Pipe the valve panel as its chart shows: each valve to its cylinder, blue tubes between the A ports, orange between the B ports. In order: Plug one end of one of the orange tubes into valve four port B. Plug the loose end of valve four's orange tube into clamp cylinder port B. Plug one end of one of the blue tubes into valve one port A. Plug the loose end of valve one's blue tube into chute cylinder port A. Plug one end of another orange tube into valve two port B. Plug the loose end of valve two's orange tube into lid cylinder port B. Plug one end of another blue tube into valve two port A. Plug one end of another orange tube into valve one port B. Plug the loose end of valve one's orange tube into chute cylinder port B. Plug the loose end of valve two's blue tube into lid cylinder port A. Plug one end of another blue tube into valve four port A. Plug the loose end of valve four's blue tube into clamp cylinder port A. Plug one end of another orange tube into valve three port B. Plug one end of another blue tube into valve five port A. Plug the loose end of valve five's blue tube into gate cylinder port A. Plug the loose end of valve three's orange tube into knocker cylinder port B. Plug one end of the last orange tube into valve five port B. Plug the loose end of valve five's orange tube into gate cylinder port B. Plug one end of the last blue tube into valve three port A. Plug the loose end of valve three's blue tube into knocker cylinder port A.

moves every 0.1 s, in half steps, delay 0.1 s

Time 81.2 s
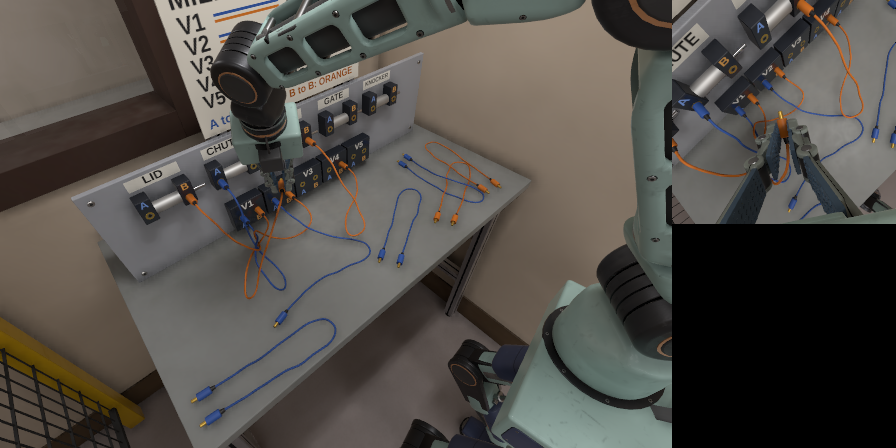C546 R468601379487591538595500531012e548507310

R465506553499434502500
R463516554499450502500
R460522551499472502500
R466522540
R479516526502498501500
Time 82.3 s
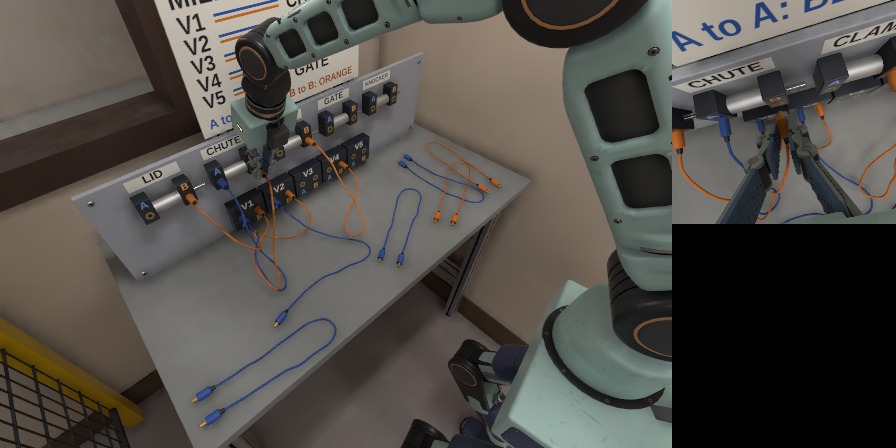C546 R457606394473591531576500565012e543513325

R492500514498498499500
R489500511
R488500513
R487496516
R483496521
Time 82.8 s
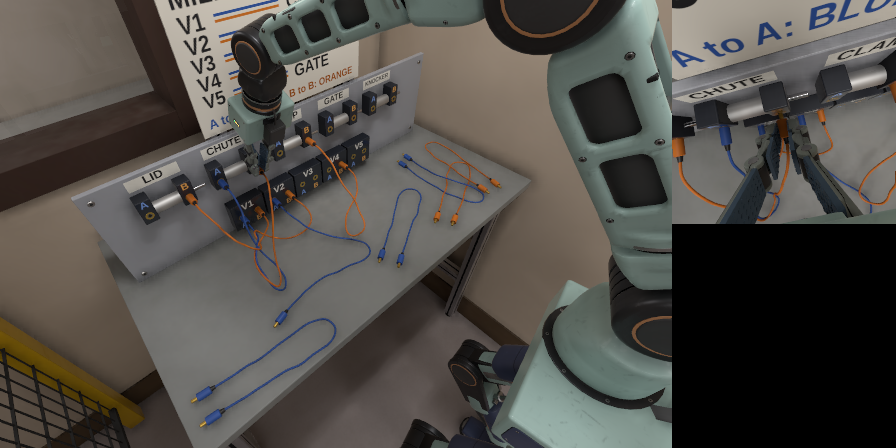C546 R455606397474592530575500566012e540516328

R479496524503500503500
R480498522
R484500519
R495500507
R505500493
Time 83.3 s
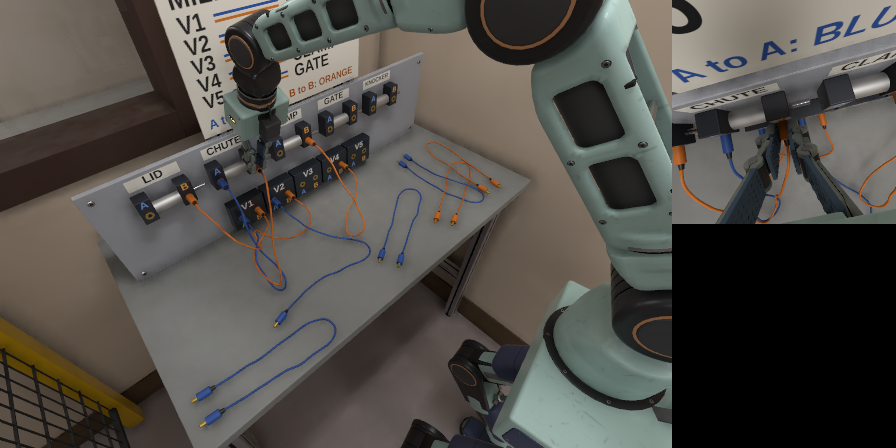C546 R453606399475592529575500566012e539517329

R507500492
hold
hold
R504500495499500497518
hold
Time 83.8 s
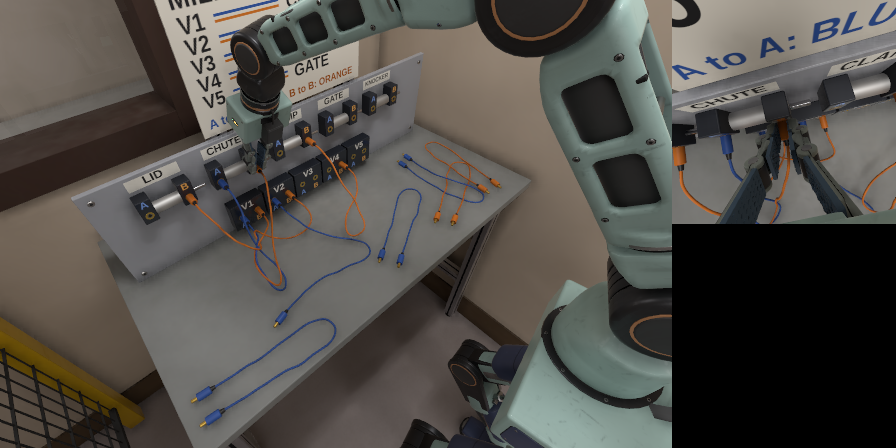C546 R453606399472591531575501566012e540515328

hold
R503500499
R503500497
R505498493
R516490481
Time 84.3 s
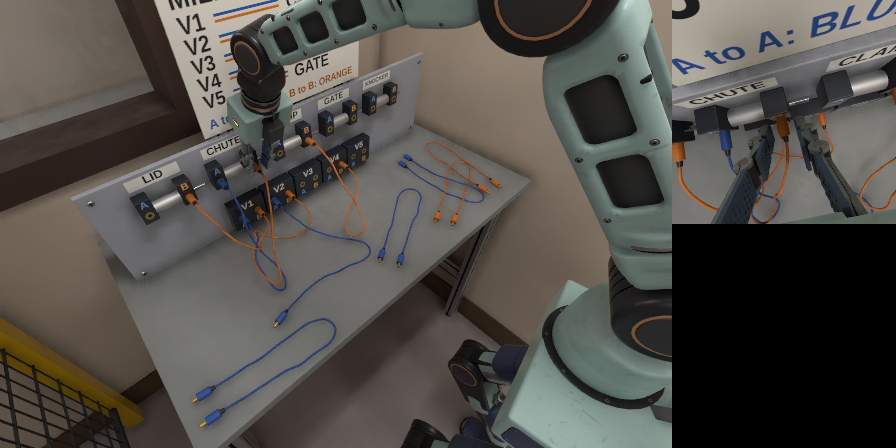C546 R455606397473591531575500566030e541515327

R529480466500496500500
R537474446500478500500
R541482430498458499500
R538496423498444499500
R526510426498436499500
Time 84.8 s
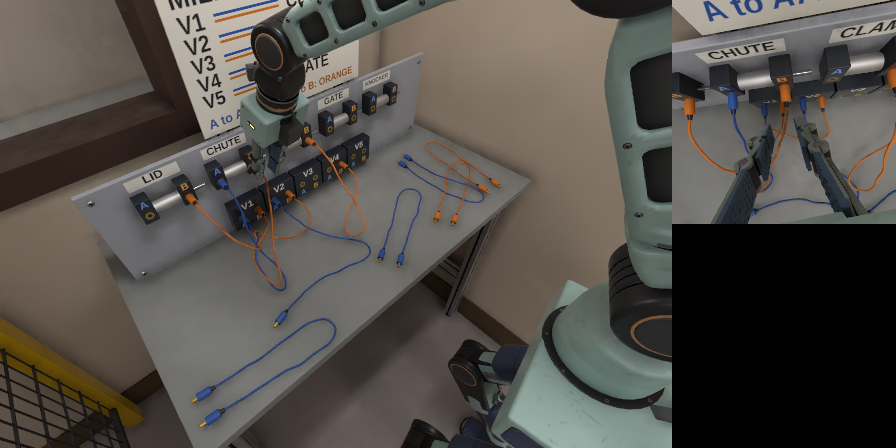C546 R462601386468591526563500578030e552507322

R516524424498432499500
R510532428498434499500
R507538429498434499500
R505542431498434499500
R504542432498434499500
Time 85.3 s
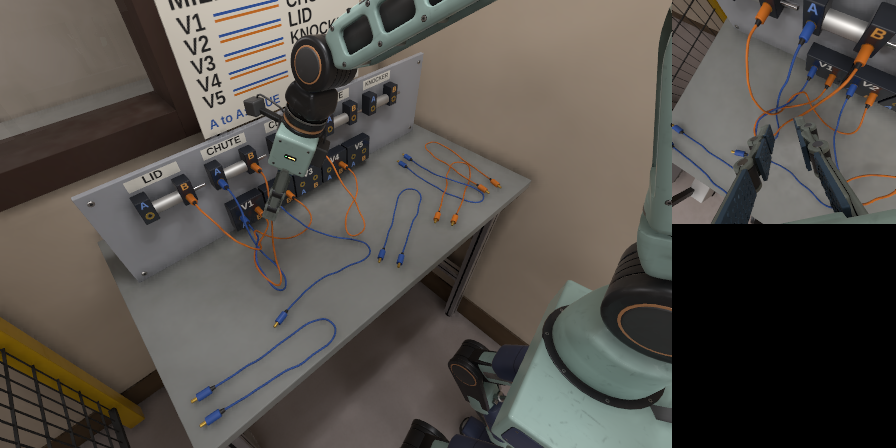C546 R467609364460592500499500600030e562504326

R502542432500434500500
R505544431499434502500
R503546434497434501500
R503552439498434499500
R502556442500434500500e461534536
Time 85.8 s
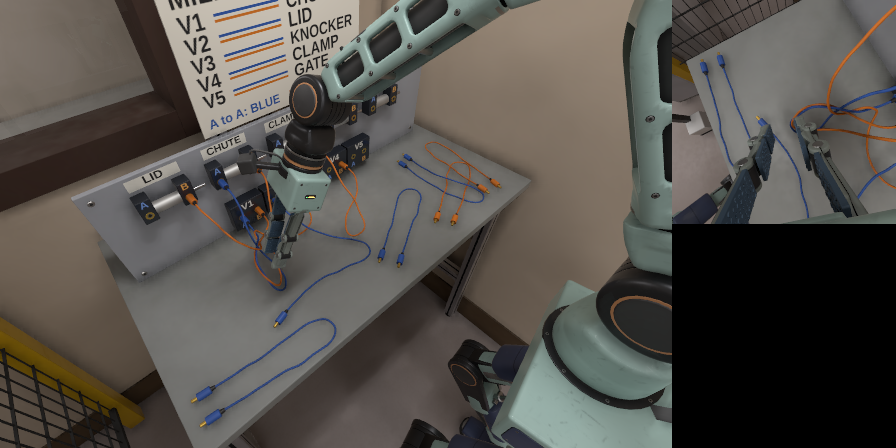C546 R468622345468592476440500580030e557510337

R501550455500446500500e464534529
R500544468500460500500e470532527
R500538478500478500500
R500530485499490502500
R500514494
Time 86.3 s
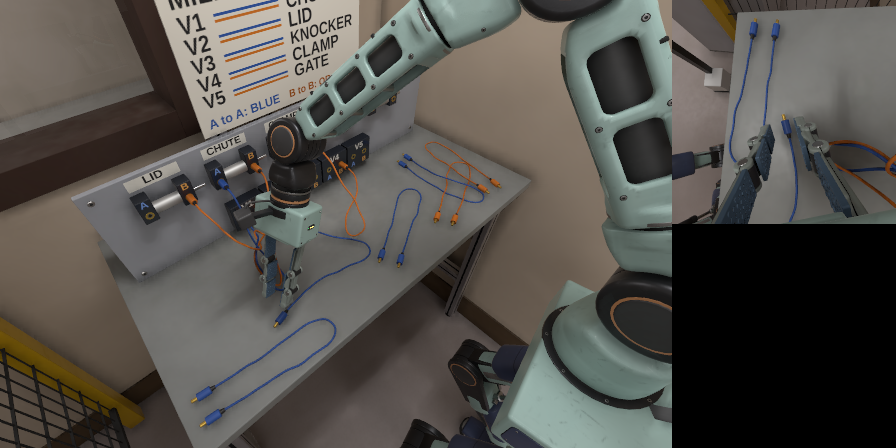C546 R468635335479592466414500552030e550517343

hold
hold
R500500500
R500504500
R500520500
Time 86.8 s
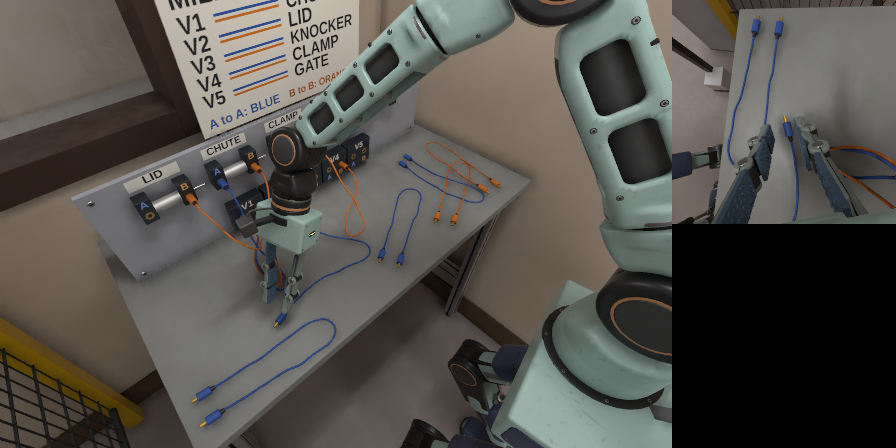C546 R468636335479591466414499551030e550517343

R501538503501502498500
R499546502
R500544500
R502536501
R502524501502500501500
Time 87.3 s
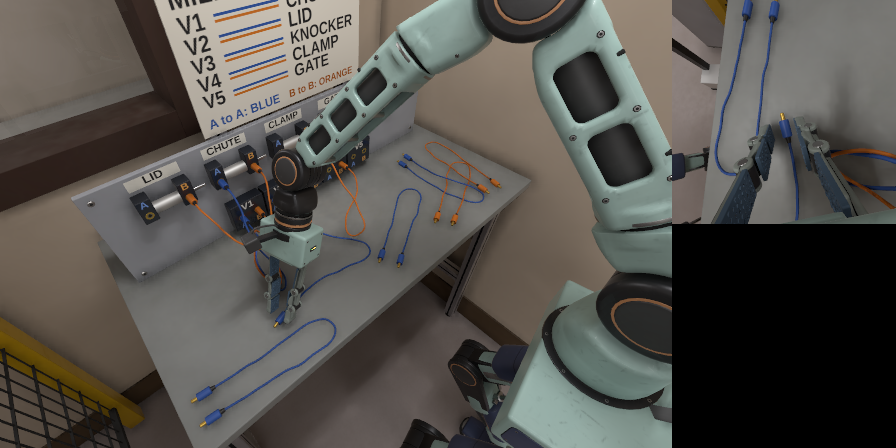C546 R468647335479592466415500552030e546523347

R500514500
hold
hold
hold
R500500500500500500470
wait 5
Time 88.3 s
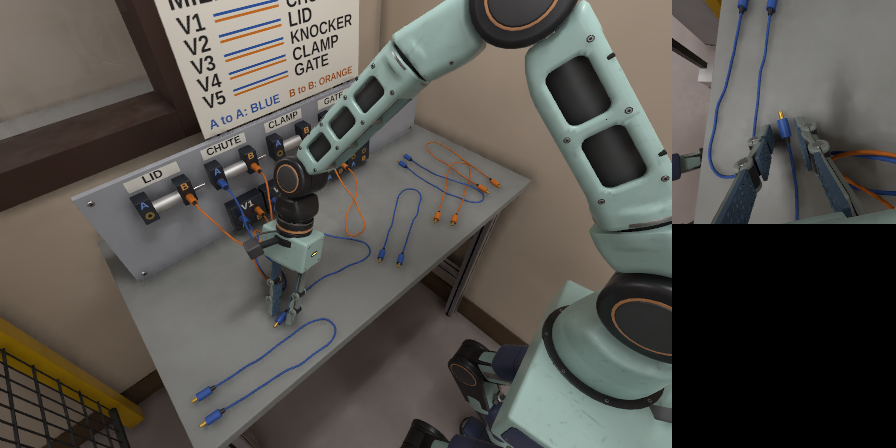C546 R468649335479592467415500552030e545523348

hold
hold
hold
hold
R500484500
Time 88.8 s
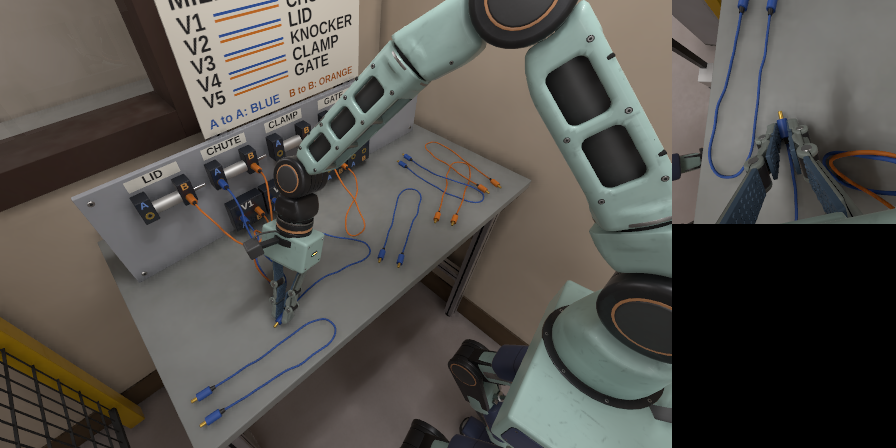C546 R468649335479592467415500552012e545523348

R500460500
R500432500500516500500
R497410501500542500500
R492400503500558500500
R483402504498566499500
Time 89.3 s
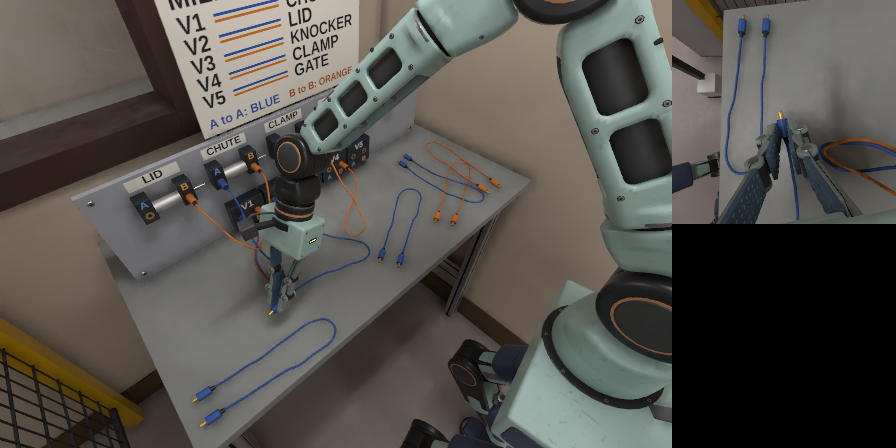C546 R468635335474592470423499564012e552514340

R467416506499568497500
R449422507499568497500
R435432510500570500500
R425446515502570501500
R419456514502568501500
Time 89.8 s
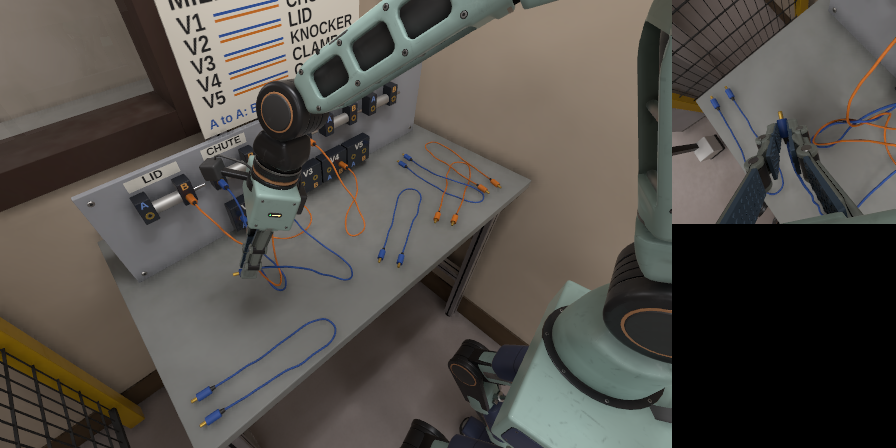C546 R456610337461592494484500599012e556505319

R411462516500570500500
R413472518500570500500
R412480525502570501500
R414488532504570502500
R415500543502570501500
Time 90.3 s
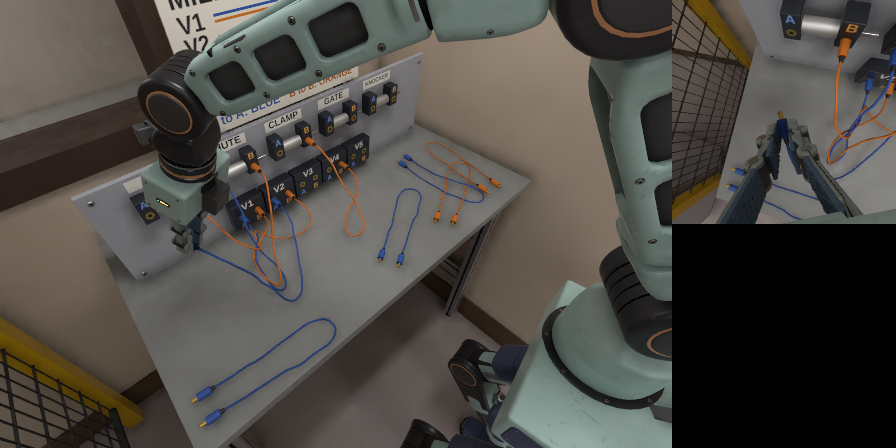C546 R431601343466592519549500587012e535515309

R424512549501556503500
R438524550501532503500
R458524545501514503500
R473520534
R484512519
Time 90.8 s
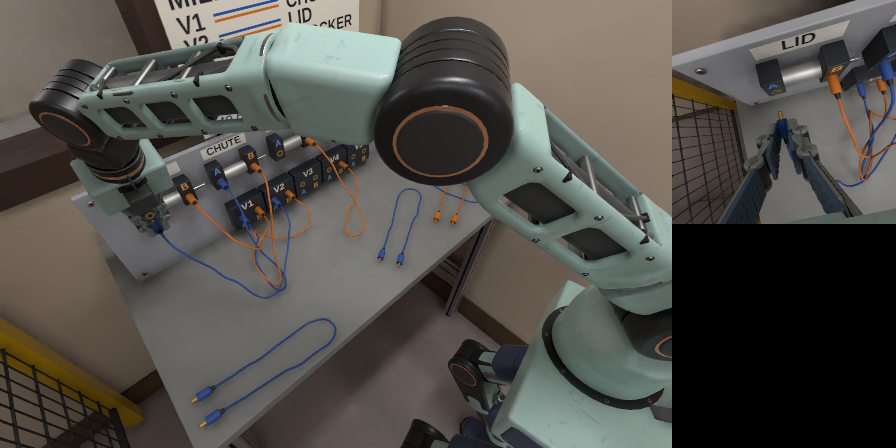C546 R415605355474592530576500565012e517535311

hold
R499502502
hold
hold
R496500505
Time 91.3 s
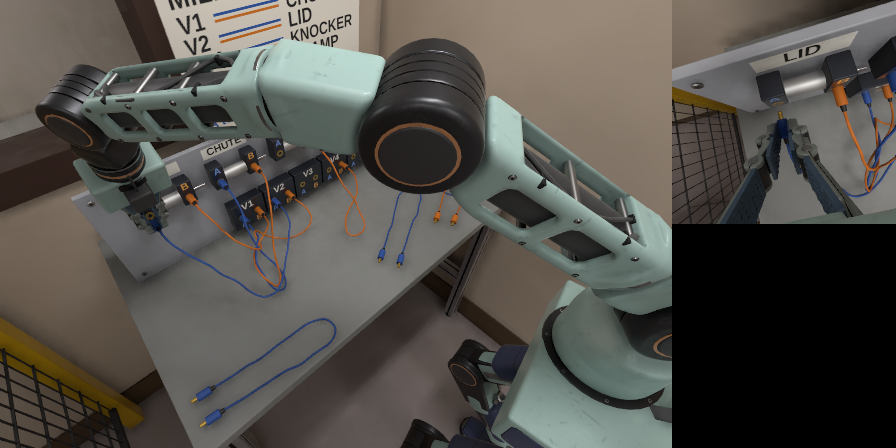C546 R413606357474592530576501565012e516536312

R493500512
R490502513
R488500513
R488498514
R486496518
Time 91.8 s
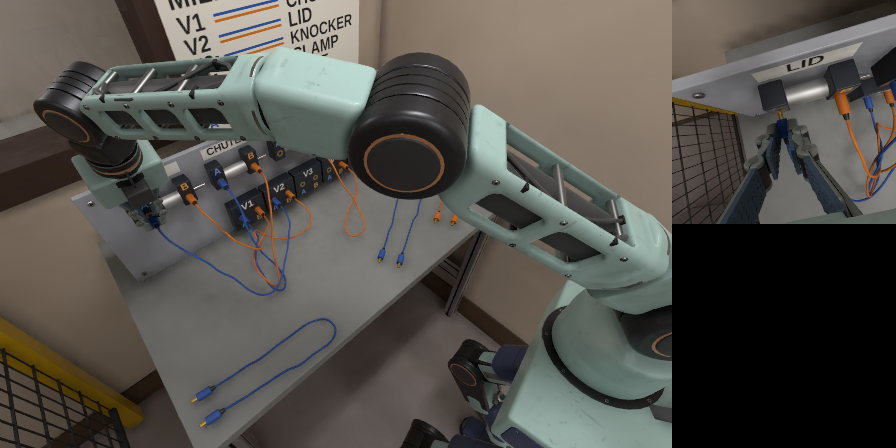C546 R411606359474592530576500565012e513541315

R482496523
R479496524
R480498522
R487500516
R495500507
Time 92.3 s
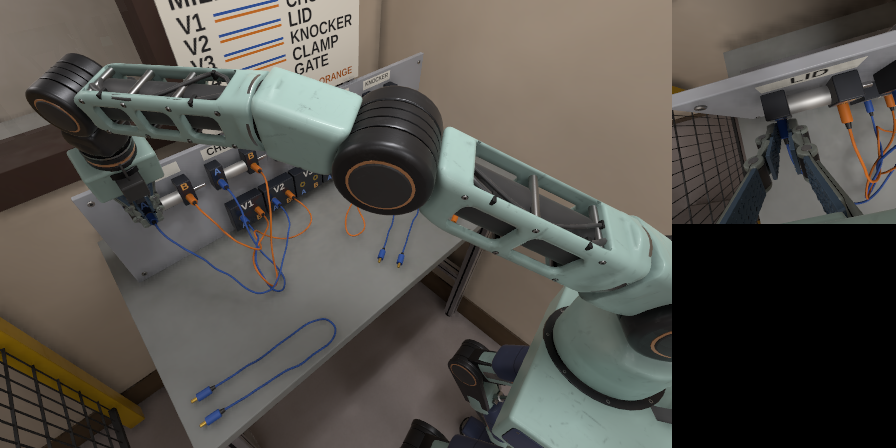C546 R410606361476593528576500565012e511547318

R503502499
R503502497
hold
R503500499
hold
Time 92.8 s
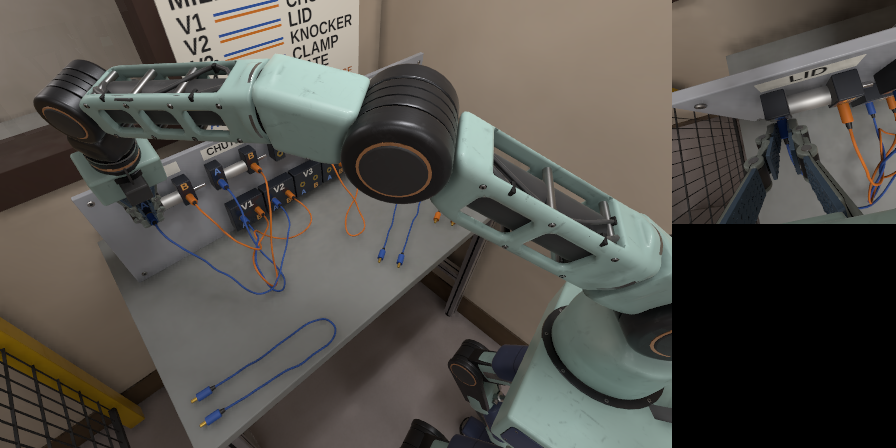C546 R410606361473592530576501565012e513541316

R503500499500500500518
hold
R500500500
hold
R501500498
R504500495
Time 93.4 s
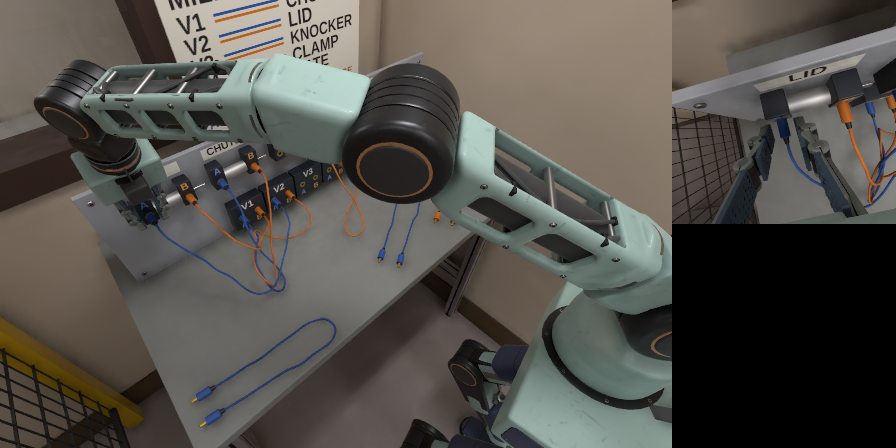C546 R410606361473592530576501565030e513541315

R507498492
R516488481
R529478466500496500500
R544476440500478500500
R556484417501456498500
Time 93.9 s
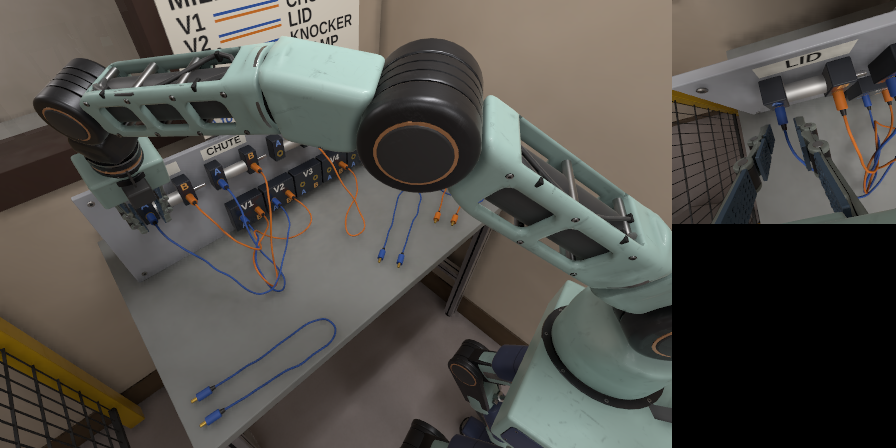C546 R414604356473591530575501566030e517534312

R558502407501442498500
R551524402498434499500
R545542402498430499500
R540552406499430497500
R538558407499430497500
